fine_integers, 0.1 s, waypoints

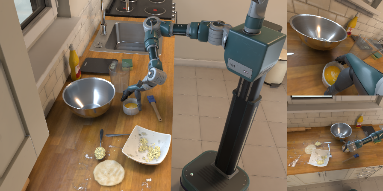R 506 -304 48, 27 6 -96, 19 -98 -1, 96, tips 15 -12 123, 21 106 124, 4 106 125, -13 107 122, -28 104 102. Camera 1181 588 986, -51 -60 -62, -77 63 2
50616,-30356,4770,-30606,-2869,-4329,9600,1500,-1199,12308,2109,10570,12422,399,10626,12528,-1251,10677,12160,-2813,10442,10219

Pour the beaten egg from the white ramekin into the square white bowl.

50502,-30417,3895,-30644,-2922,-4338,9600,1493,-1193,12310,2112,10562,12425,394,10616,12531,-1256,10666,12164,-2816,10434,10224
